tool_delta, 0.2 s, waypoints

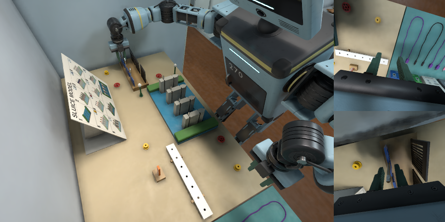R -275 675 935, 0 100 0, 90 0 44, 27. L 280 525 165, 1 100 0, 44 0 -90, 41. Base. Camera 757, 1 79 61, 100 -1 0

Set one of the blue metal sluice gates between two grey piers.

R499499511500500500500 L500500500 B500500500
